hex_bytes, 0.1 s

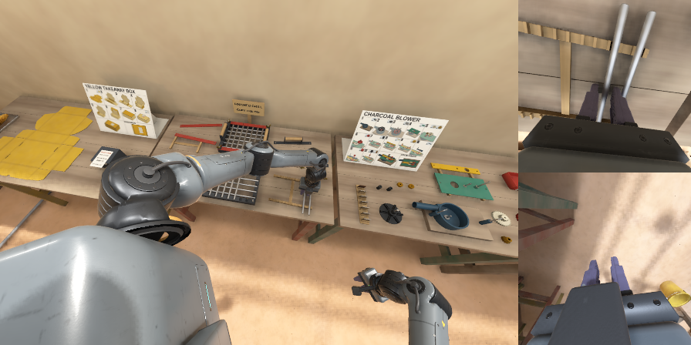R 414 835 -39, 0 100 0, 37 -1 -93, 24. L 249 867 375, 0 100 0, 98 0 -22, 24. Base. Head 68 60. Camera 1710, 0 87 50, 100 0 0

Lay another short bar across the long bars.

800800800800800800BF07FA803804800800800FFD800800800800800
